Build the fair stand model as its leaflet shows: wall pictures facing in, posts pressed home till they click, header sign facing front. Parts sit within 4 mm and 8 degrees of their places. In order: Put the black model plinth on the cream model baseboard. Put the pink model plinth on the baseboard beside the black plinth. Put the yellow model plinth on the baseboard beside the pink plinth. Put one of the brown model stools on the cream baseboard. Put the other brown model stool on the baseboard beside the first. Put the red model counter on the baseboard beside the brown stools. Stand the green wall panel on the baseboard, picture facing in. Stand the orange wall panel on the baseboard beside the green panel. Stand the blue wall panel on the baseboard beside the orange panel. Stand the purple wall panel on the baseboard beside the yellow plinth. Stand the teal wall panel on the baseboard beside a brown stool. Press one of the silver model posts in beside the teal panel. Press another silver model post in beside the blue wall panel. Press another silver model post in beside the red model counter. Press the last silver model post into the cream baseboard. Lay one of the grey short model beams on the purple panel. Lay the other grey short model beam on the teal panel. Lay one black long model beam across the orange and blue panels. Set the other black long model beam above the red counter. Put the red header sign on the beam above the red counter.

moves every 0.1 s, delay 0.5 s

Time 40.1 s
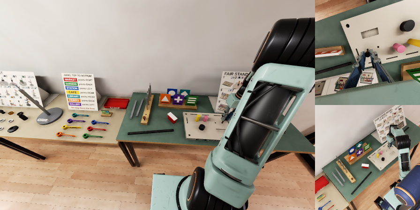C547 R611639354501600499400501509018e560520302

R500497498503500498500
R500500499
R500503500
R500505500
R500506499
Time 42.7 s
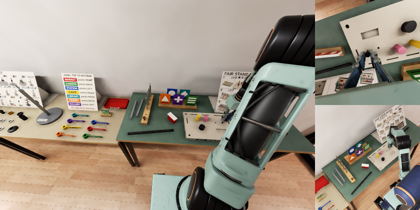C547 R611640353502600502400502509018e560519300

hold
hold
hold
R500491500
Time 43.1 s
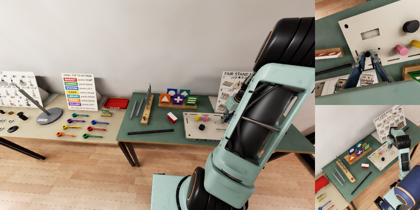C547 R611642353502600502400502509020e561520301

R499481501
R493476501500500500503
R485476501500500500503
R471479503500500500503
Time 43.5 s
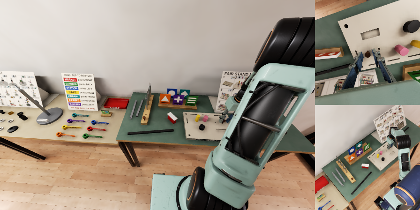C547 R611643353502600502400502509035e561520301

R457482504499500500496
R447485505
R442486505
R440487503
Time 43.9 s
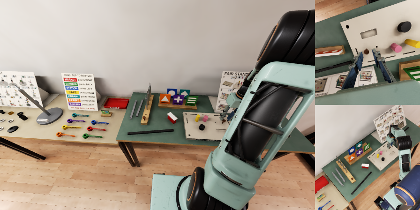C547 R608634353502600502400502509038e556516296

R438489501
R437492501499500502500
R435496502
R435499503
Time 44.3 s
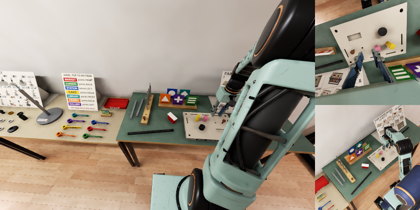C547 R589627355503600502400503509034e549512291

R435501502
R435502501
R436502500
R437502501499500501500
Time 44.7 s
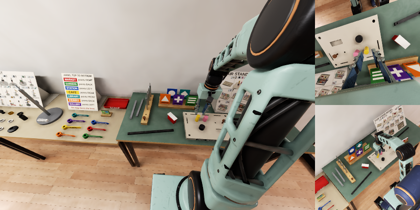C547 R562623356502600501400502509034e540508283

R437503503
R438504505
R440506505500500502500
R440508502
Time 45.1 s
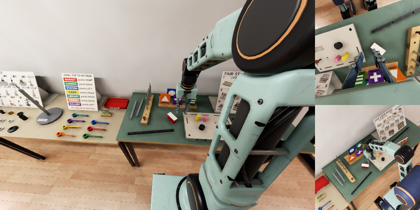C547 R534623358502600501400502509034e534507281

R442510500
R450512501
R460515503500499501500
R475515503
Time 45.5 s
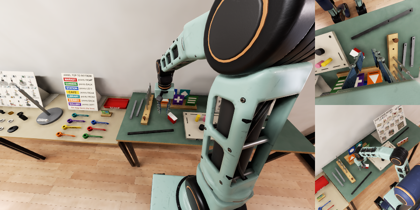C547 R507625359502600500400502509034e528509286

R487514502500500501500
R496508501
hold
hold
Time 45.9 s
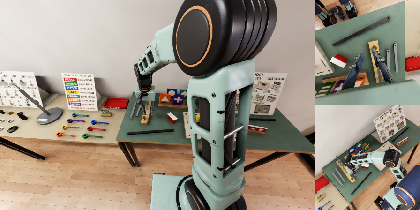C547 R484629360501600500400501509034e519513293

hold
hold
R500509500
R500518501
